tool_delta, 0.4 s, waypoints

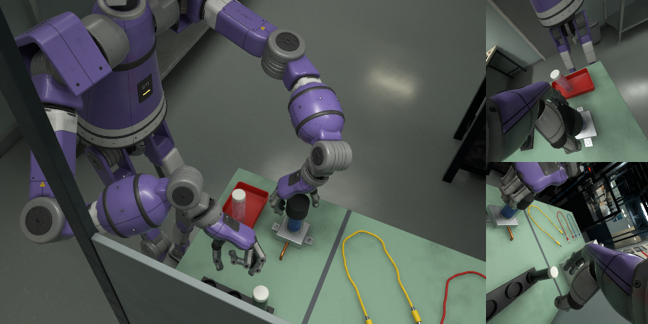R -2 924 471, -3 91 -40, 100 0 -7, 53, tips 15 12 124, 24 81 126, 6 81 125, -10 40 66. L 154 991 682, 26 97 -4, 95 -26 -16, 69, tips 15 -4 125, 21 -89 126, 4 -89 126, -13 -90 122. Base. Camera 1137, 1 77 64, 100 -1 0

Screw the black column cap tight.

R500500500500500500501t500500500i500500500m500500500r500500500 L496496499500529390499t500500500i500500500m500500500r500500500
